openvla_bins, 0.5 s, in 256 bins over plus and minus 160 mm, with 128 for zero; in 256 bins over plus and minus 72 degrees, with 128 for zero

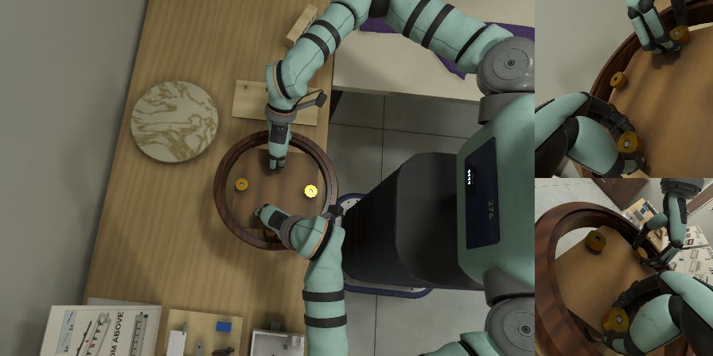R 27 -53 898, -1 24 97, -21 95 -24, 22, tips 12 22 104, 20 58 105, 5 57 104. L 14 97 859, -1 27 96, 85 51 -13, 22, tips 14 -23 104, 19 -57 105, 5 -58 105. Base. Camera 1841, 2 -25 -97

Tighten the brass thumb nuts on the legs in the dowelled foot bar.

128 128 129 127 153 225 21 128 128 128 128 127 128 128 127 128 128 128 129 127 153 225 21 128 126 127 128 129 128 128 129 128 128 128 128
